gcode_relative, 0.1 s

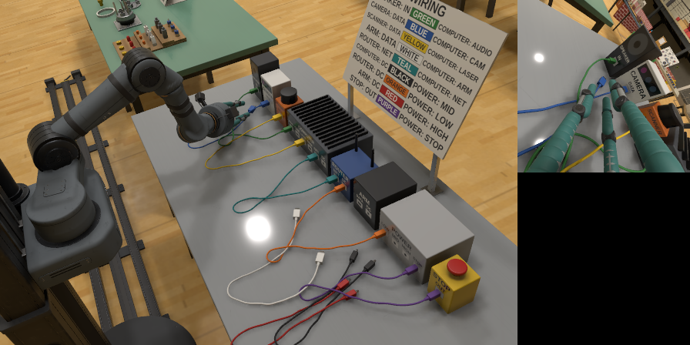R 640 361 48, 69 59 -42, 32 27 91, 31. Base. Camera 241 -908 963, 23 70 -67, 90 -42 -12

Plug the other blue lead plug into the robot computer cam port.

G91 G1 X6.7 Y6.1 Z-0.1 A0.2 B-0.2 C-0.2 S31.4
